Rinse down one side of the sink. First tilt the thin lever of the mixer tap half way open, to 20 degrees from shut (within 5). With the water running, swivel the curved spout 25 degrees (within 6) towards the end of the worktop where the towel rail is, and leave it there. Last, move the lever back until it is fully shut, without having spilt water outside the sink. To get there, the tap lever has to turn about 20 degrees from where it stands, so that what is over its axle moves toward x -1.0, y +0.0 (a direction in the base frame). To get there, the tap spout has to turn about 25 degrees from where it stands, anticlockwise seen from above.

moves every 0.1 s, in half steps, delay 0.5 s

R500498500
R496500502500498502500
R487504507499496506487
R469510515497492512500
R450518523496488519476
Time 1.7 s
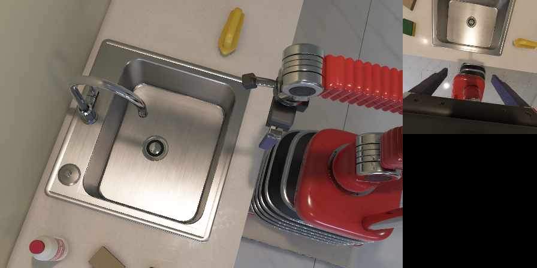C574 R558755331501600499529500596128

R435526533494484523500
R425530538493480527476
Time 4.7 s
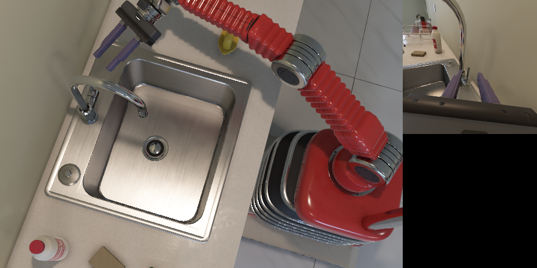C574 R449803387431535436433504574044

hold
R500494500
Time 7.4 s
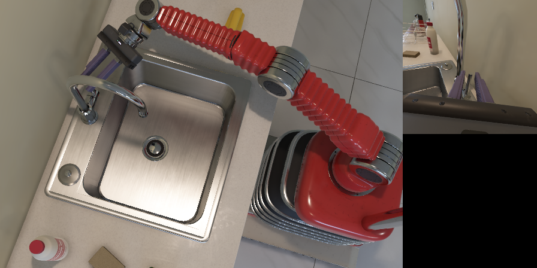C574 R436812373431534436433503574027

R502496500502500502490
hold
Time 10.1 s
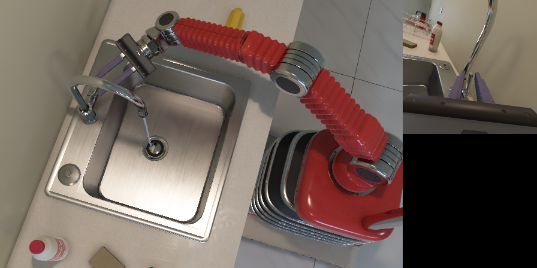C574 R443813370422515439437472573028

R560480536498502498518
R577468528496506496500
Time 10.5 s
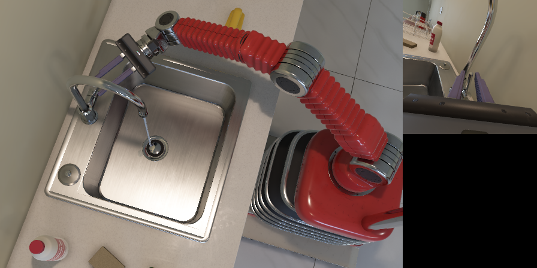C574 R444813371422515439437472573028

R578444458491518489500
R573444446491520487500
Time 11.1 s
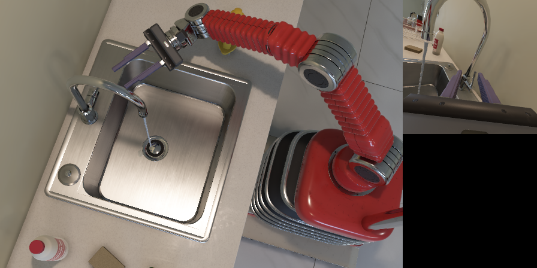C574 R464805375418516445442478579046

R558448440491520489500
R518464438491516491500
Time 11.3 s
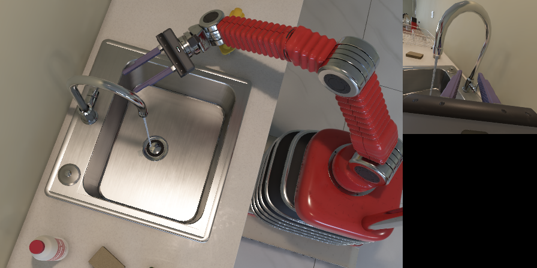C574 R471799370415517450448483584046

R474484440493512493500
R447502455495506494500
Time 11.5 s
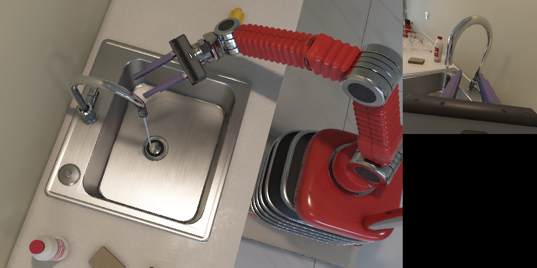C574 R478794364412519456454488588046

R449506473
R454508487500500500500
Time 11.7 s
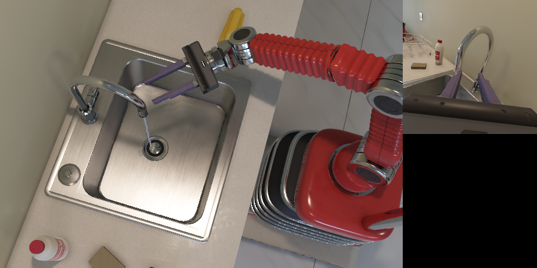C574 R486788358410522462460493591046

R465506488
R477502492
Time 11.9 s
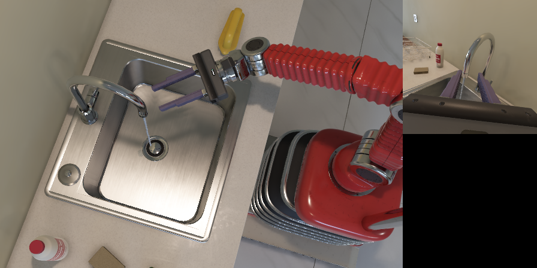C574 R489784352408524468466497594046

R487500495
hold
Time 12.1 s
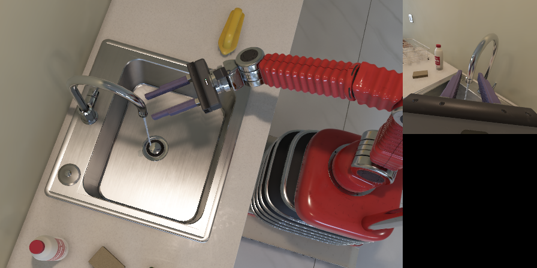C574 R484785347408525470469500595046

hold
hold
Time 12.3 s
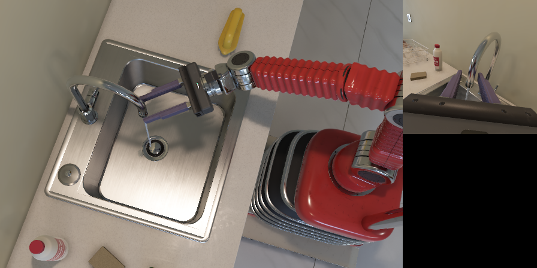C574 R479786345408526470469500595046

R500498500500500500470
hold
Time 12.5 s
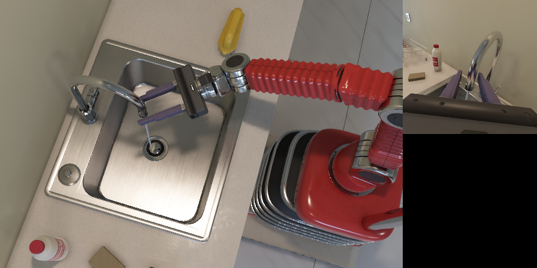C574 R476787344408525470469500595046

hold
hold
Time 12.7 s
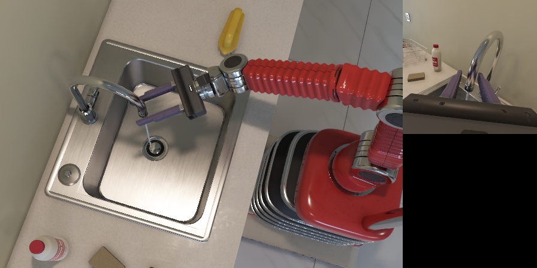C574 R475787344408525470469500595046

hold
hold
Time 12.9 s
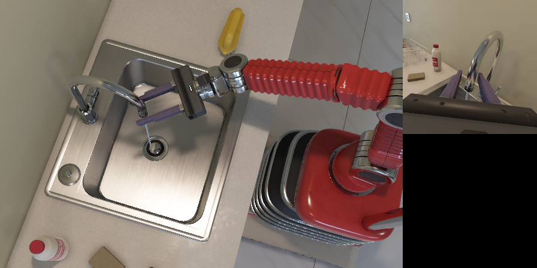C574 R475787344408525470469500595046

R502496498
hold
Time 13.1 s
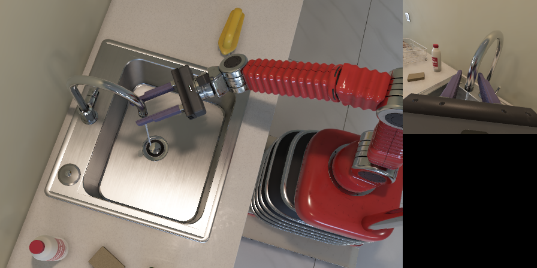C574 R475787344408525470469500595046

hold
R502496500502500500490
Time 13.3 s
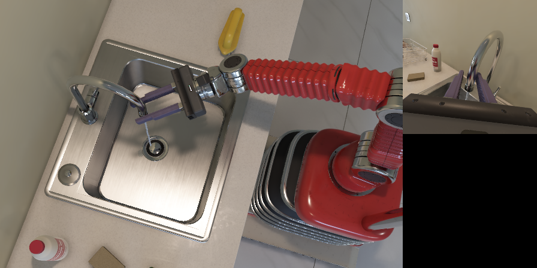C574 R475787344408525470469500595032

hold
hold
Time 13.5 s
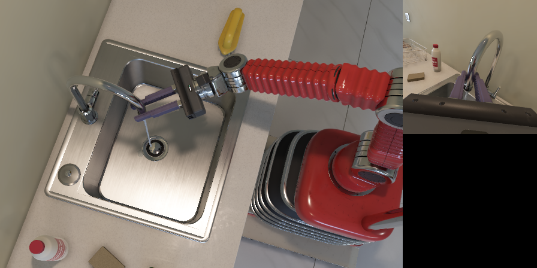C574 R475787344408525470469500595023

hold
hold
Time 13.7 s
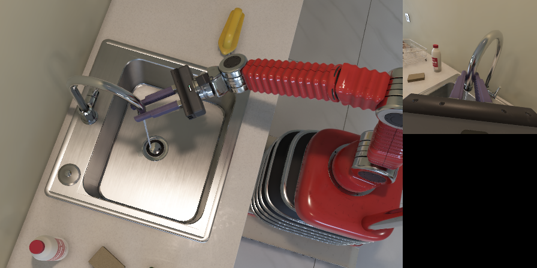C574 R475787344408525470469501595023

hold
R505496506502496502500
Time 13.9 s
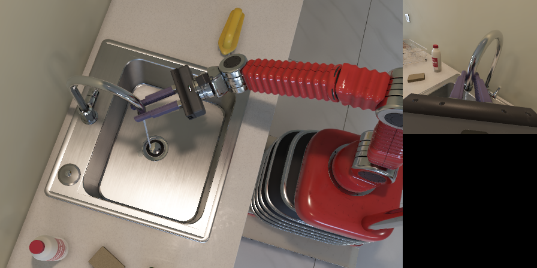C574 R475787344408525470469501595023

R505496512504492502500
R508496523504484502500
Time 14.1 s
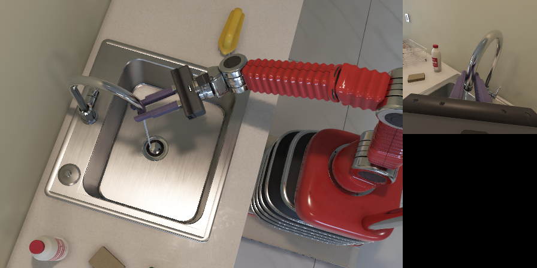C574 R475787344408526470469501595023

R511496531504478502500
R510496539504474502500
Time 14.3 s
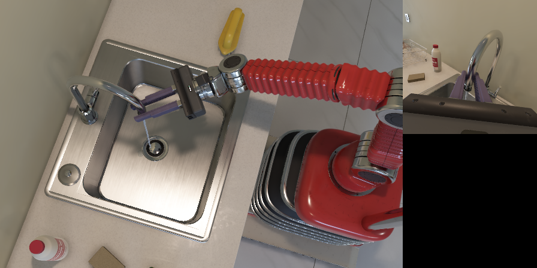C574 R475787344408526470469501595023

R508496539504476502500
R506498542502476502500
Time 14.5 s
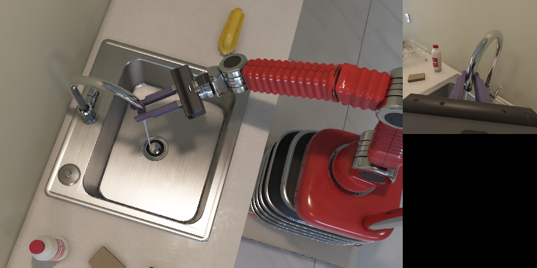C574 R475787344408526469468501595023

R504498542502476504500
R502498542502478504500
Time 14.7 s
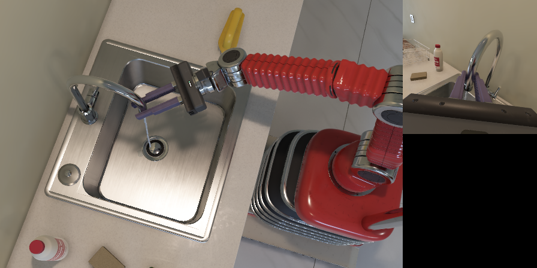C574 R476787346410526464463501593023

R500498538502480504500
R499498530502486504500
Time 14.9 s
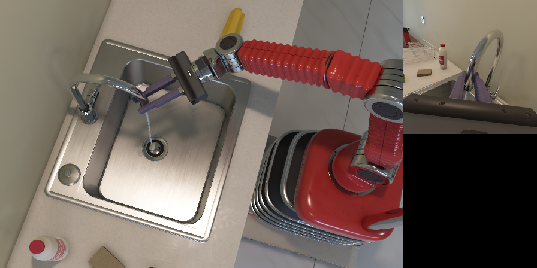C574 R477787350414526455454502589023

R498498522502492504523
R499498512502498504500
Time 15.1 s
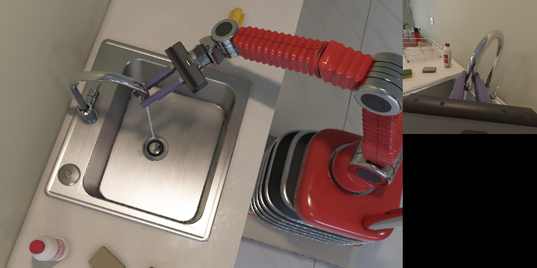C574 R478787354419526447445502584023

R499498508502500504500
hold
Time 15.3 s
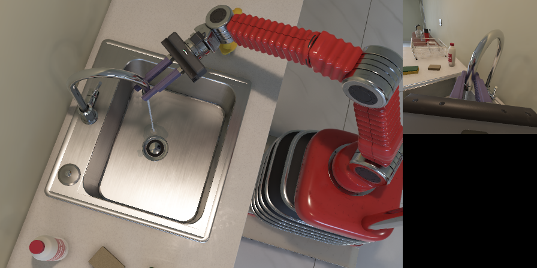C574 R478787358425526439437502578023

hold
hold
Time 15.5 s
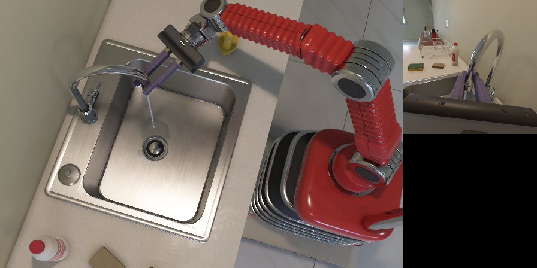C574 R478787361430526434432501573023

hold
hold
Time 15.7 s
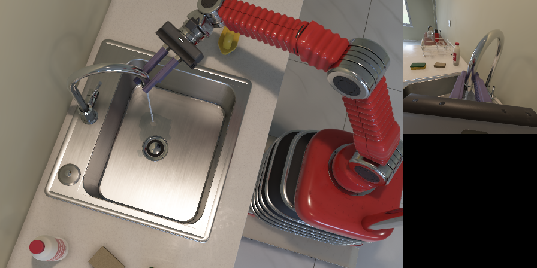C574 R478787363431526432430501571023

hold
R509494507
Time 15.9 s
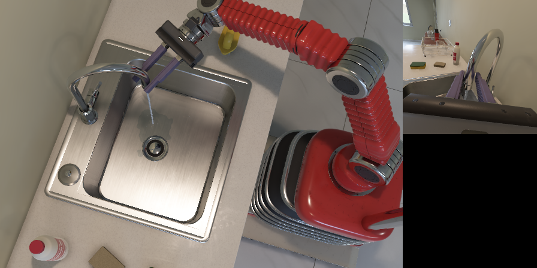C574 R478787363431526432430501571037

R520490518
R536484535
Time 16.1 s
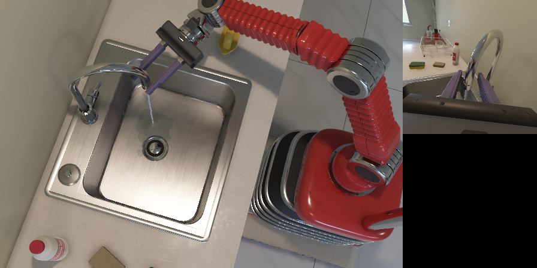C574 R478787363431526433430500572046

R545482550
R533498565503502506500
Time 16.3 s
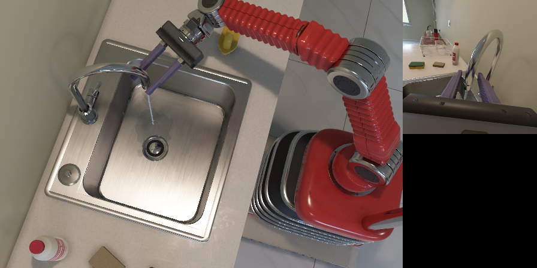C574 R478787363430526433431500572046

R505522568505502512500
R465548552508502517500
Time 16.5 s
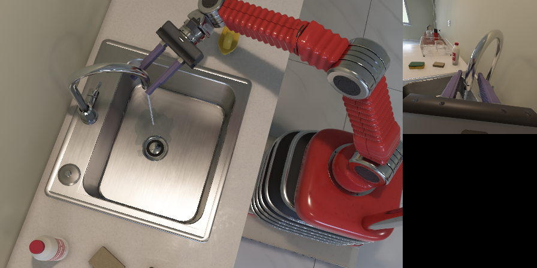C574 R478787364430526433431500572046

R435558531510502519491
R419566516510502517500
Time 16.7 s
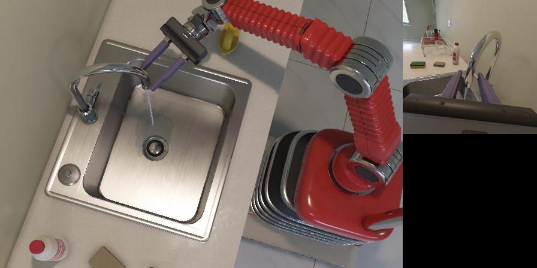C574 R481786367430526433431500572046

R417564515510502517500
R416562507508504517500
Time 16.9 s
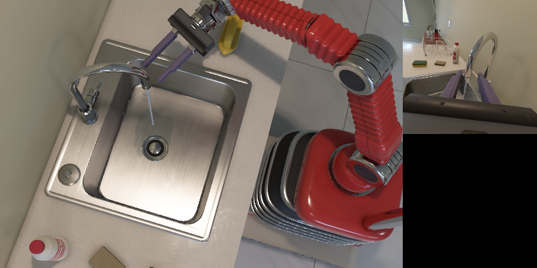C574 R486785373429525434431498573046

R413556493508504515494
R413544475505504512500
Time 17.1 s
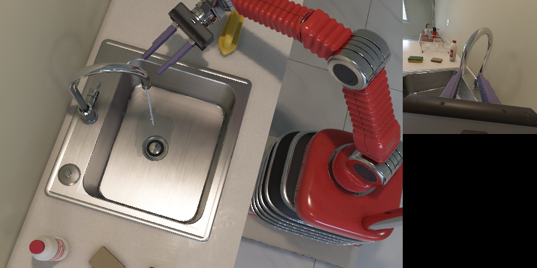C574 R483790379428523435432492573046

R418530462503502508495
R433516459
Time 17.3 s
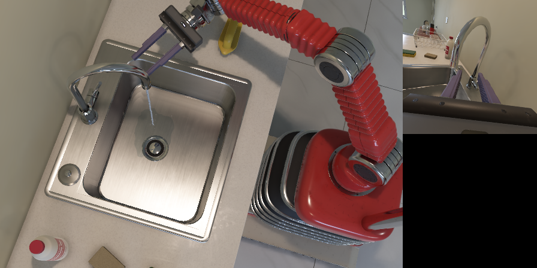C574 R475797381426521436433485573046

R450510463
R463502470
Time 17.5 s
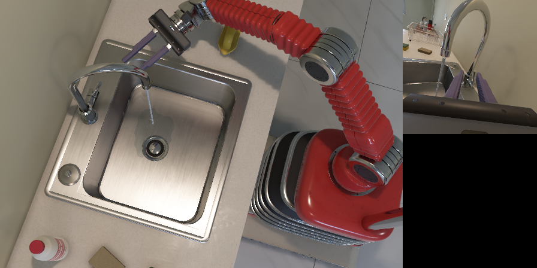C574 R466804382425518437434479572037

R471500475
R480498482500502500500
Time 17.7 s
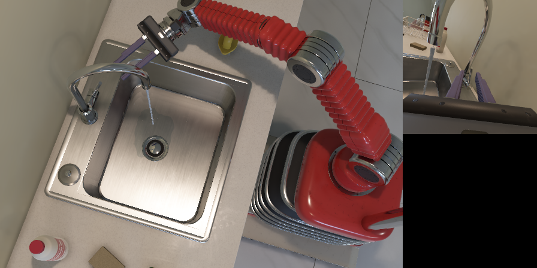C574 R457809380424517438436475572033

R489498491
hold
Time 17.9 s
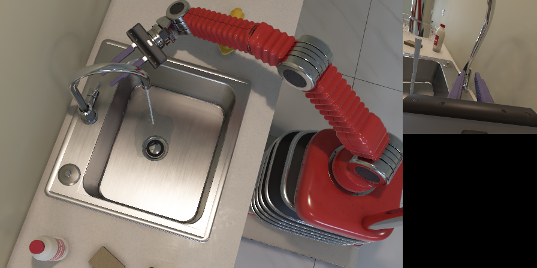C574 R450812376423516438436474572028

R500498498
R500496498500500500480
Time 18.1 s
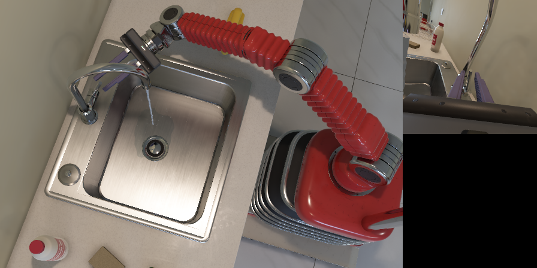C574 R446812373423516438436474572028

hold
hold
